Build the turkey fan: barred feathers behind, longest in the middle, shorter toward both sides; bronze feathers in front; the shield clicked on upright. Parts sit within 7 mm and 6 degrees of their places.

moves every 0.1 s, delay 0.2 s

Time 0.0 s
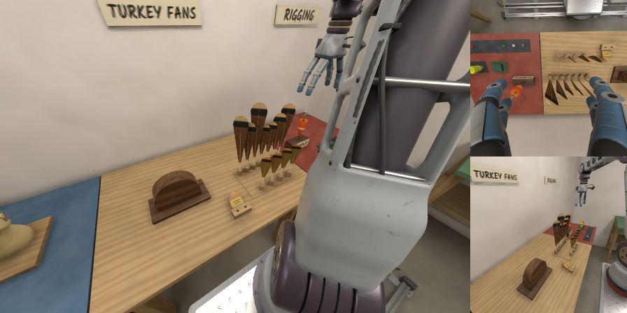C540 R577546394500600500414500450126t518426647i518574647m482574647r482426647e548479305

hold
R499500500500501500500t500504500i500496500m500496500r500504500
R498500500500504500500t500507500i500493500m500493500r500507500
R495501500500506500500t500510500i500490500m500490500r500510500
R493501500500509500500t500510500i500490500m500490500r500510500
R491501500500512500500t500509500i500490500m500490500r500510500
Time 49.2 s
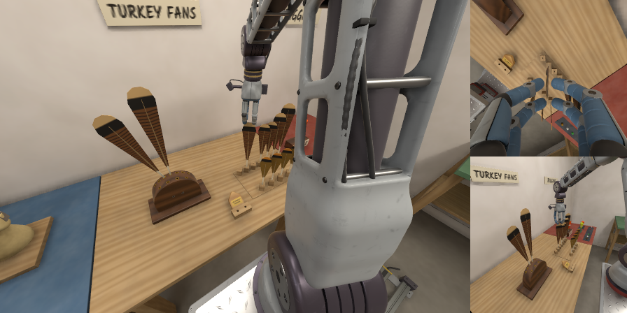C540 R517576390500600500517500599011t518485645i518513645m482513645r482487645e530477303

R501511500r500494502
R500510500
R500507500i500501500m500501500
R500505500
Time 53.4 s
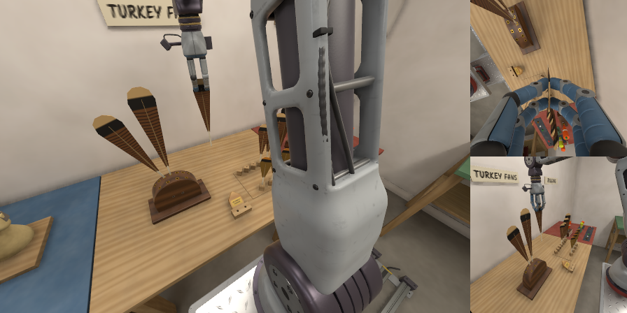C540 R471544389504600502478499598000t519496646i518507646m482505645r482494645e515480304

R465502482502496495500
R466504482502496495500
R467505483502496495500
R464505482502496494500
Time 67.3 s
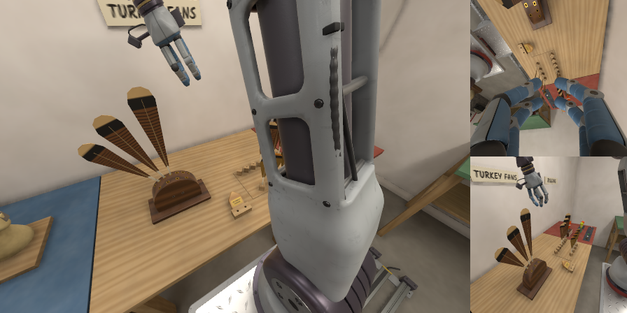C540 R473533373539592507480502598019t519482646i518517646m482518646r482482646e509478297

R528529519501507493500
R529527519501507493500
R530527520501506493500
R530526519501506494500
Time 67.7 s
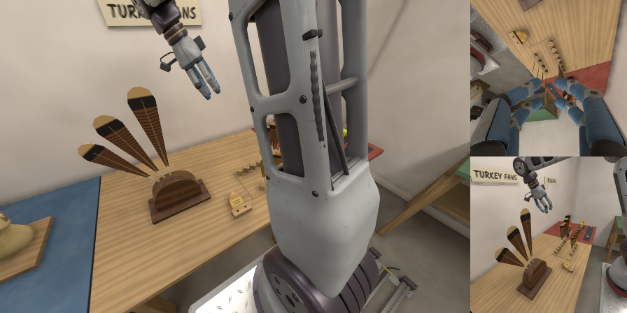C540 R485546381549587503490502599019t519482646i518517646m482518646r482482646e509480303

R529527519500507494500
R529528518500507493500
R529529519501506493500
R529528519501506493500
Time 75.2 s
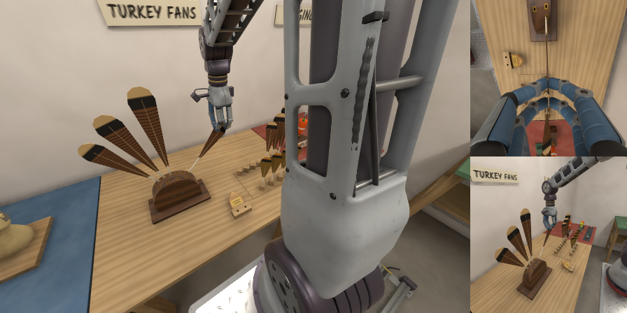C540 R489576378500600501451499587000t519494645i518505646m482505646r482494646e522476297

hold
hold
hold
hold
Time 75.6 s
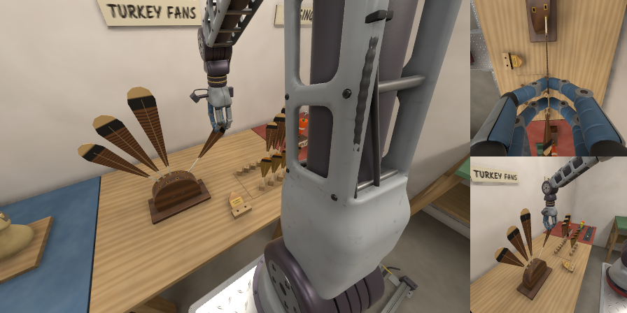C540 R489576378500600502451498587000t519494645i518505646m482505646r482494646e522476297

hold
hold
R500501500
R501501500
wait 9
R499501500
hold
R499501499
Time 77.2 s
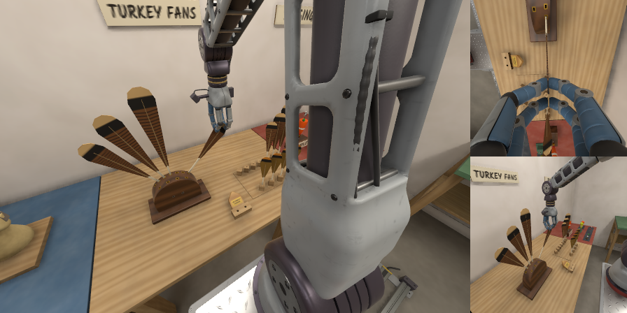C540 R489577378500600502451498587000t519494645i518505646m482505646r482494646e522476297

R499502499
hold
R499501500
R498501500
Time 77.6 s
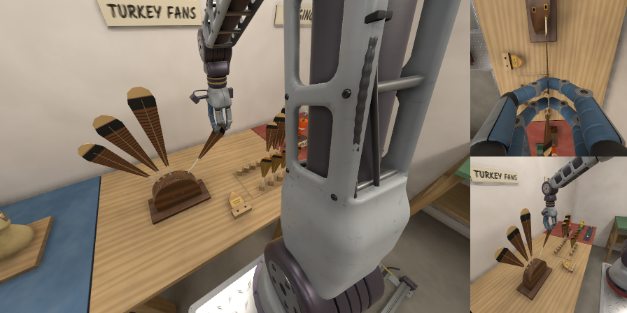C540 R489577378500600502451498587000t519494645i518505646m482505646r482494646e522476297

hold
R499501500
R499502499
hold
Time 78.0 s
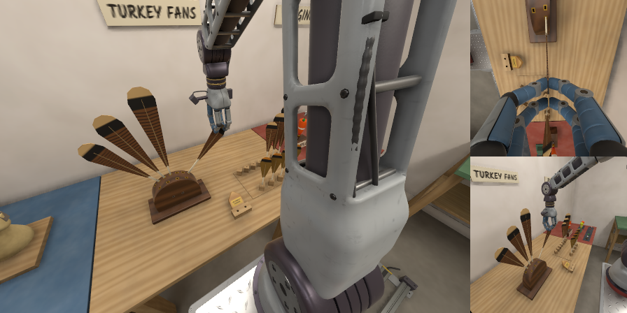C540 R488578378500600502451498587000t519494645i518505646m482505646r482494646e522476297

R499501499
hold
hold
hold
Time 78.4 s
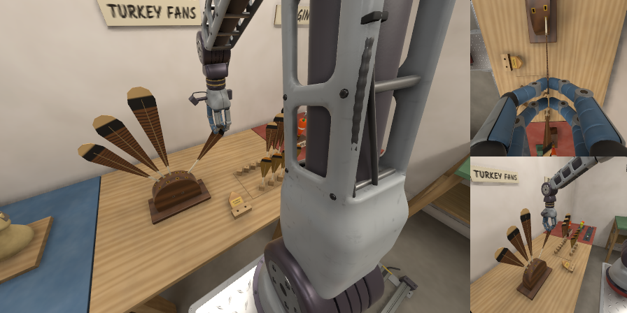C540 R488578377500600502451498587000t519494645i518505646m482505646r482494646e522476297

hold
Ri500460467m500462472r500538472
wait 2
R499501499
R498502499
R498503498
R497504497
R496505497
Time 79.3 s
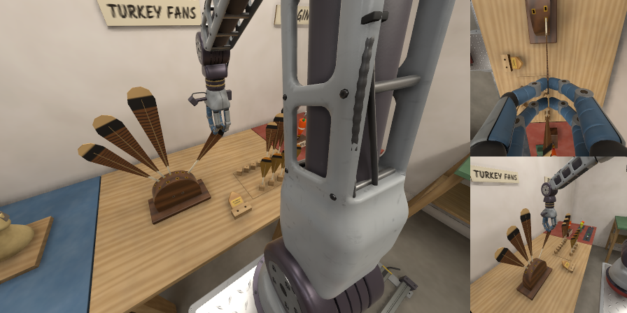C540 R487579377500600502451498587000t519494645i518505646m482505646r482494646e522476297

R496505498
R496505498
R496505497
R496505497
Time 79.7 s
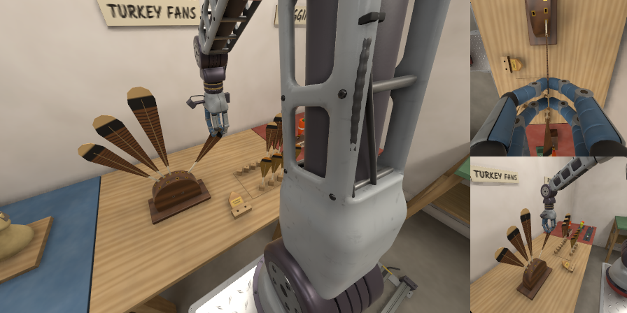C540 R486581376500600502451498587000t519494645i518505646m482505646r482494646e521476297

R496504498
R496503499
R497503498
R498502499
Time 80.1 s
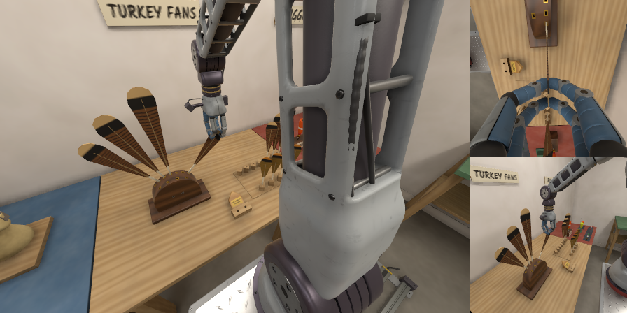C540 R484583375500600502451498587000t519494645i518505646m482505646r482494646e520476298

R499502499
R499502499
R499502499
hold
hold
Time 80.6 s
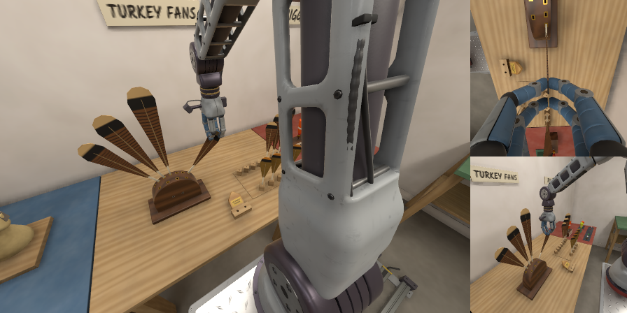C540 R483583375500600502451498587000t519494645i518505646m482505646r482494646e520476298

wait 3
R499501500t500514493i500477487m500479489r500522489
R500500500t501500500i500499500m500499500r500501500
Rt500499500i500501500m500501500r500499500
R500500500
R500499500t500500499i500500499m500500499r500500499
R501498500t500500499i500500499m500500499r500500499
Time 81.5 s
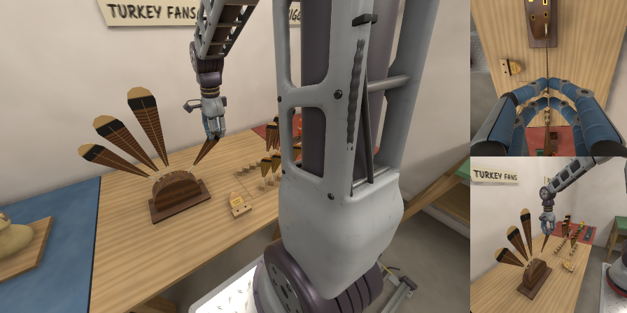C540 R483583375500600502451498587000t519492646i518507647m482507647r482492647e520476298

R501494500t500496499i500504499m500504499r500496499
R500490500t500490500i500511500m500511500r500491500
R499486499t500488501i500513500m500514500r500488501
R499485499t500492501i500509501m500510501r500492501
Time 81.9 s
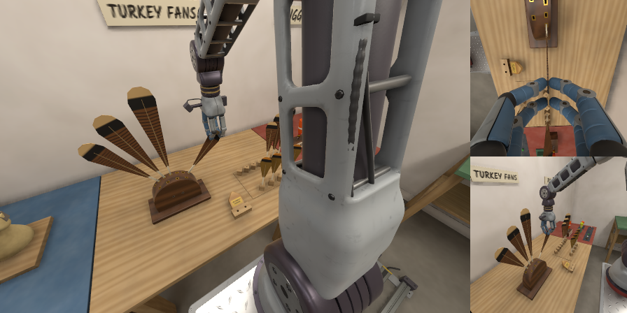C540 R483582375500600502451498587002t519490645i518508646m482508646r482491646e520476297

R500490499t500498501m500504501
R500497500
hold
hold
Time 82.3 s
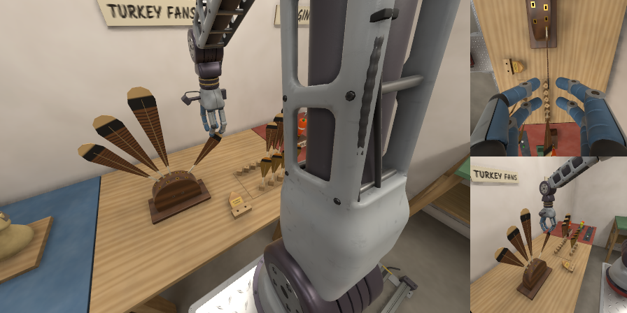C540 R483577374499600502451498587024t519480646i518520647m482520646r482480646e521475295

R501494501
R503487502500501500500t500499500
R505480503500502500500
R507475504499502500500
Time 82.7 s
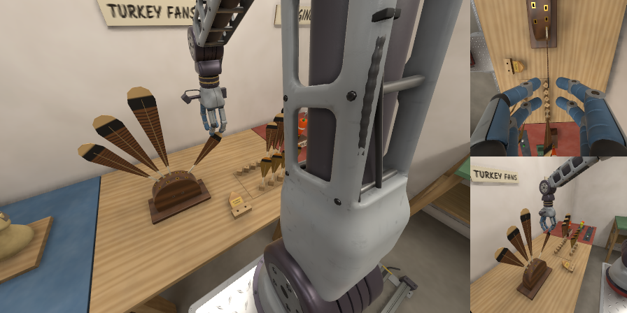C540 R483575375500600502451498587023t519481646i518520647m482520647r482480646e521475295

R512469506499504500500
R518467508499505500500
R525474512499507500500
R531484516499508500500
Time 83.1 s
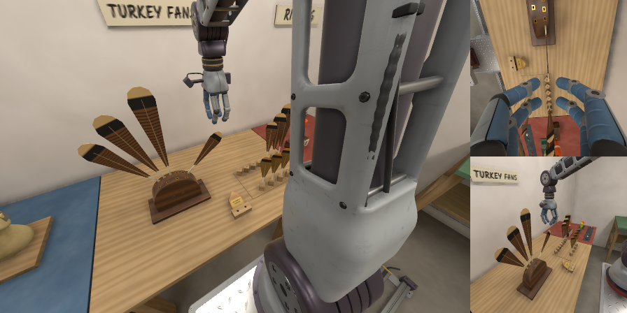C540 R488563377499600501456499590024t519480646i518520647m482520647r482480646e523475293

R535492518500509500500
R536497519500509499500
R536499520500509499500
R537499521500510500500
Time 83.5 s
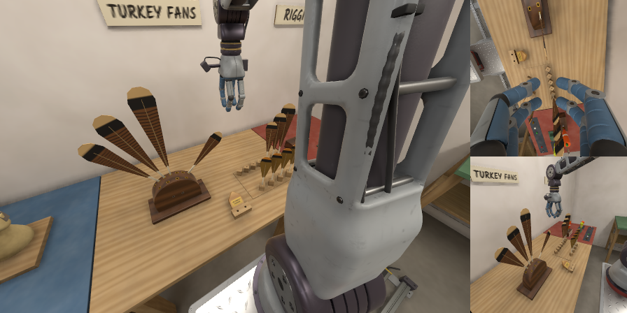C540 R501557383499600500467499594024t519480646i518520647m482520647r482480646e527474294

R538498520500510500500
R538500519500509499500
R539498518501509499500
R540498519501509499500
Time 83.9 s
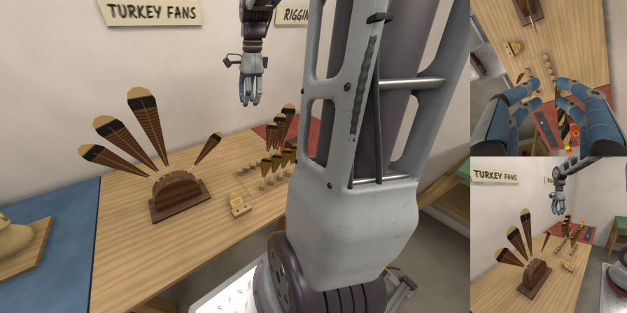C540 R517556392499600500481500598024t519480646i518520647m482520647r482480646e530476299

R540498520500509500500
R539499521500509500500
R538499521500509499500
R537498520500509499500
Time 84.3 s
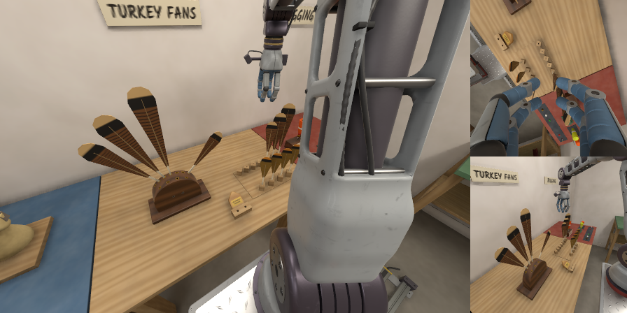C540 R534556401499600500494500600024t519480646i518520647m482520647r482480646e534478306

R538498520500510500500
R538499519500510500500
R537506519500509499500
R533513517501507499500t500501500i500498500m500498500r500501500
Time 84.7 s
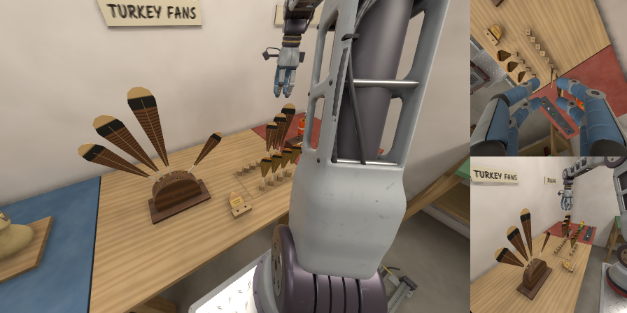C540 R551555409499600500508500600024t519480646i518520647m482520647r482480646e540482314

R522521511501505500500t500502500i500496499m500496499r500502500
R510524504t500509497i500486495m500486495r500513496
R503522501t500502500i500499500m500499500r500502500
R501518500t500505499i500493498m500493498r500507498
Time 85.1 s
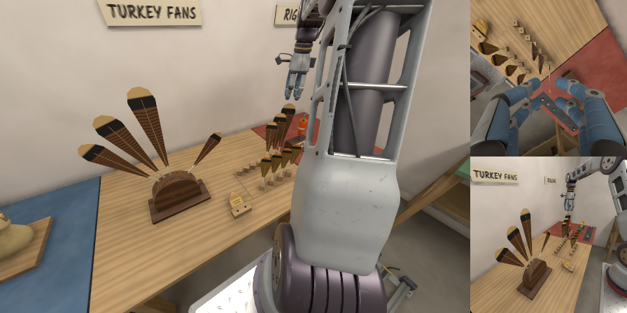C540 R563561415499600500518500598020t519481646i518517646m482517646r482482646e545487322

R500515500t500498501i500506502m500506502r500495502
R500513500t500498501
R500512500i500505502
R500512500
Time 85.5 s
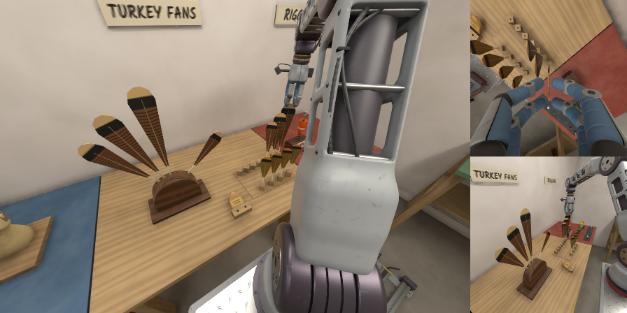C540 R563569415499600500518500598012t519485646i518513645m482513645r482486645e546488323

R500509500
R499505501
R499503501
hold
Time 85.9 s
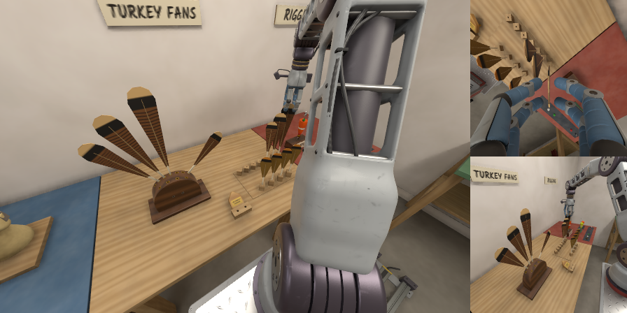C540 R563573415499600500518500598018t519483647i518517647m482517646r482483646e546488324

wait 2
Rt500503500i500496500m500498500r500503500
Rt500505500i500495500m500496500r500505500
Ri500495500
Rt500505500i500494500m500496500r500505500
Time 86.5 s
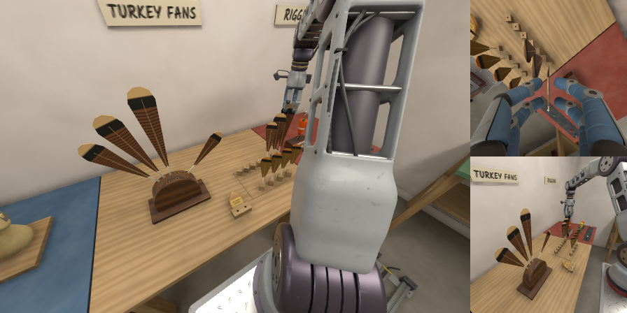C540 R563574415499600501517500598015t519484647i518516647m482516646r482484646e546489325

Rt500505500i500494500m500496500r500505500
Rt500505500i500494500m500496500r500505500
Rt500505500i500494499m500496500r500505500
Rt500505500m500496500r500505500
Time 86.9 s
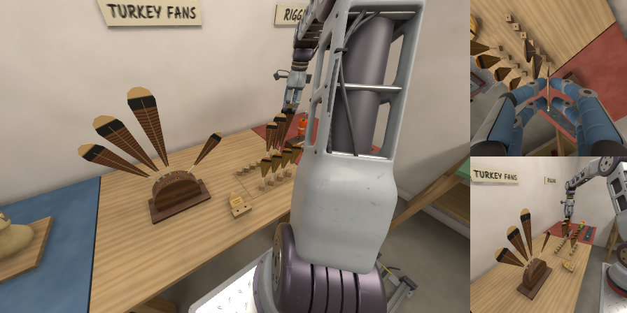C540 R563574415499600501517500598002t519491647i518509647m482512646r482490647e546489325

Rt499500500i500499499m500496500
Rt500502499i500497499m500499500r500501499
Rt500513493i500481490m500484492r500517491
Rt500524486i500466479m500469481r500531480
Rt500530480i500458468m500461471r500540470
R500499500
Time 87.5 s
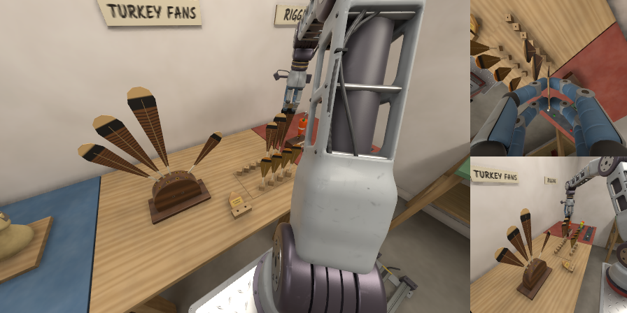C540 R563574415499600501517500598000t519494646i518507647m482508646r482495646e546489325

R500497500r500538471
R501494501
R501492501
R501488501
R501481501
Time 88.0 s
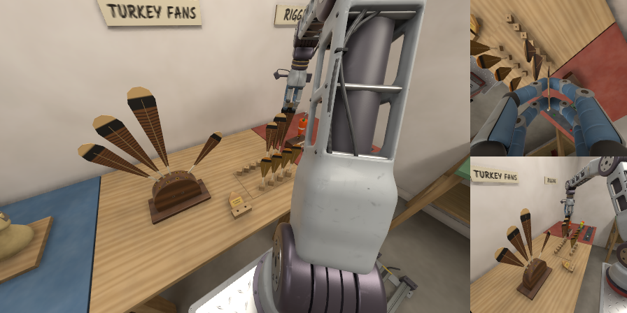C540 R563572416499600501517500598000t518495646i518506646m482507645r482496646e546489324

R498473502
R493467502
R484468503
R474473504
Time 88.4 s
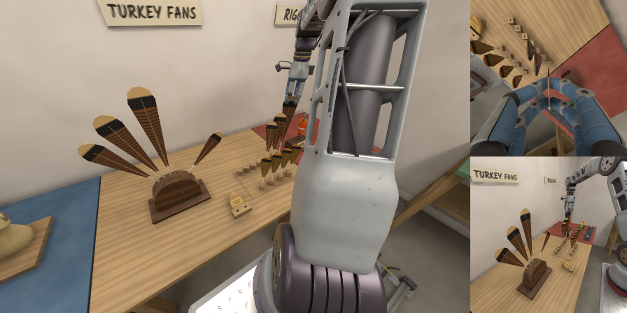C540 R563564416499600501518499598000t518495646i518506646m482507645r482496646e546488324

R466479505
R463482506
R462485506
R462488503500499500500
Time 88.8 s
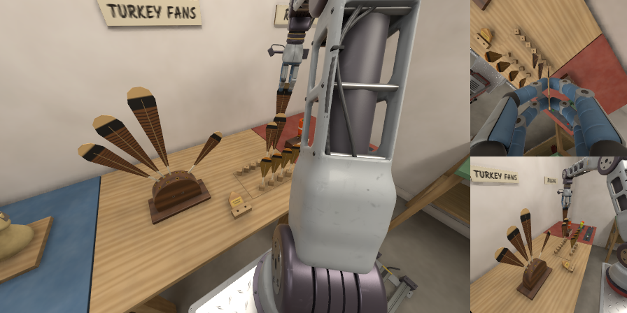C540 R553552418500600501517499598000t518495646i518506646m482507645r482496646e542487323

R463488498499497501500
R463487494499494502500
R463487490499492502500
R464488485500490502500
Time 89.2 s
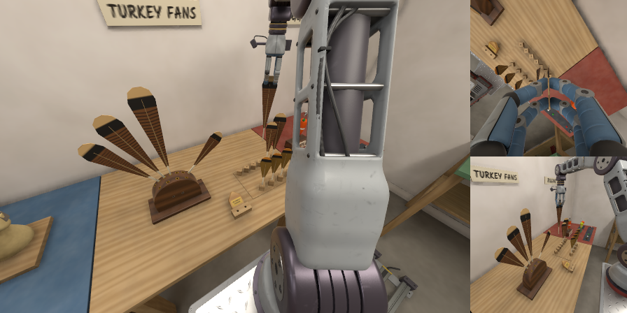C540 R537547419500600500516500599000t518495646i518506646m482507645r482496646e536488324

R465490482500489502500
R466491482499489503500
R465492483499489503500
R465492483499489503500
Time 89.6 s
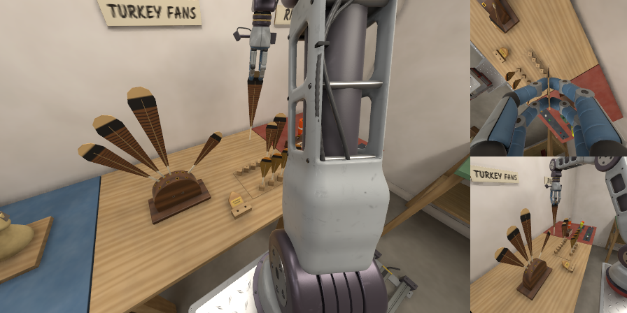C540 R521541413497600500502501600000t518495646i518506646m482507645r482496646e530485319

R465491482499489503500
R467492482499489503500
R467493480499489503500
R466495480499490503500
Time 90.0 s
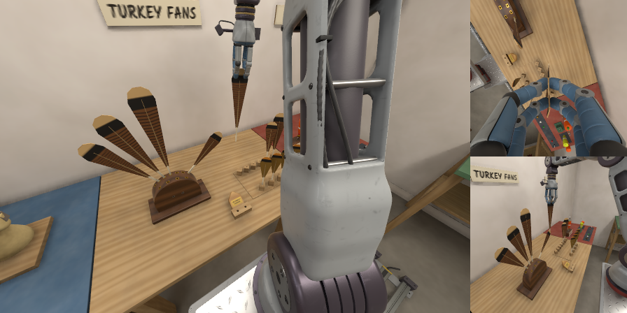C540 R506538405493600497485502599000t518495646i518506646m482507645r482496646e526482314

R465496480499491504500
R465494480499492504500
R466495479498492504500
R467497478498493504500
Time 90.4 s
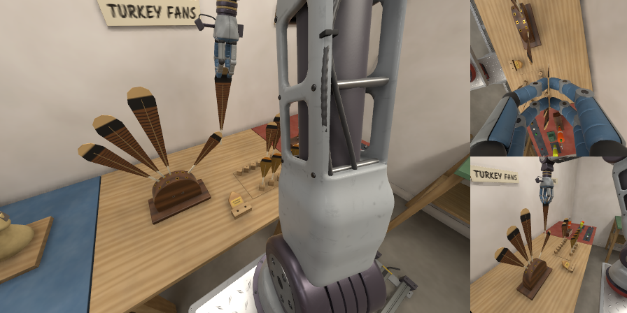C540 R491535397489599495470502595000t518495646i518506646m482507645r482496646e523480309

R469498477499494505500
R469499477499494505500
R469501478499494505500
R469501478499494505500
